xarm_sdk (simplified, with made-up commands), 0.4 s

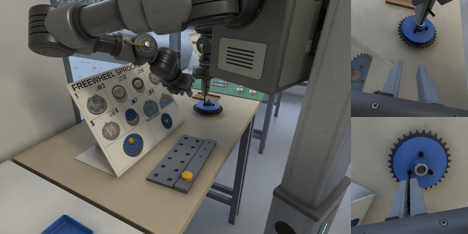R 417 -112 981, 0 0 -100, -43 -90 -1, 5. L 373 38 1030, 24 -66 -71, -94 -34 0, 24. Base. Camera -264 600 1358, 70 -56 -45, -63 -78 0
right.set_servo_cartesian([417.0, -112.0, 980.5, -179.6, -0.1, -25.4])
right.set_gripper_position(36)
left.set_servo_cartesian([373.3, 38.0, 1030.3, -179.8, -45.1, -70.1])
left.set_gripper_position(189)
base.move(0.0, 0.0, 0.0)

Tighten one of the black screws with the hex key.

right.set_servo_cartesian([417.9, -112.4, 979.4, -179.6, -0.2, -48.4])
right.set_gripper_position(2)
left.set_servo_cartesian([374.2, 38.0, 1030.0, -179.8, -45.0, -70.0])
